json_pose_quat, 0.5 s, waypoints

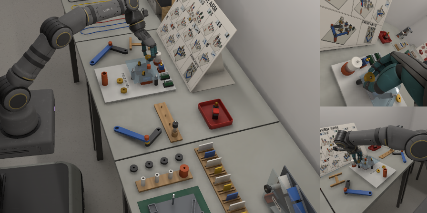R 566 177 66, 0 0 -100, 54 -84 0, 22, tips 11 21 104, 18 56 105, 3 55 106. Camera 353 -1159 1134, 14 69 -71, 99 -16 4
{"arm": {"position": [0.566, 0.177, 0.066], "rotation": [0.001, 0.960, 0.279, 0.000], "gripper": 0.022, "thumb": [0.011, 0.021, 0.104], "index": [0.018, 0.056, 0.105], "middle": [0.003, 0.055, 0.106]}}

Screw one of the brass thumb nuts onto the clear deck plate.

{"arm": {"position": [0.567, 0.177, 0.066], "gripper": 0.037, "thumb": [0.012, 0.014, 0.104], "index": [0.018, 0.063, 0.105], "middle": [0.003, 0.065, 0.105]}}
